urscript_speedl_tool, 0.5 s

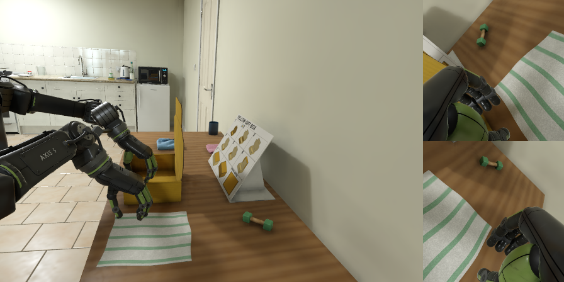R -185 365 558, 0 100 0, 95 0 30, 31, tips 15 24 125, 21 70 125, 4 70 125, -12 71 121, -28 72 109. L -213 366 753, 0 100 0, -100 0 5, 32, tips 15 -23 124, 21 -70 125, 4 -70 125, -12 -70 122, -28 -72 110. Base. Camera 511, 2 29 96, 100 -5 0

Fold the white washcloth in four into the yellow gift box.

speedl(in_tool([-0.012, 0.060, 0.129, 0.00, 0.00, -0.02]), a=5) # right
rq_move(131) # right
set_thumb([0.000, -0.015, 0.000]) # right
set_index([-0.001, 0.014, 0.000]) # right
set_middle([0.001, 0.013, 0.000]) # right
set_ring([0.000, 0.014, 0.000]) # right
set_little([0.000, 0.016, 0.000]) # right
speedl(in_tool([-0.009, -0.058, 0.123, -0.01, 0.00, -0.02]), a=5) # left
rq_move(132) # left
set_thumb([0.000, 0.013, 0.000]) # left
set_index([0.000, -0.013, -0.001]) # left
set_middle([0.000, -0.015, 0.000]) # left
set_ring([0.000, -0.016, 0.000]) # left
set_little([-0.001, -0.017, 0.000]) # left
set_base([0.000, 0.000, 0.000])
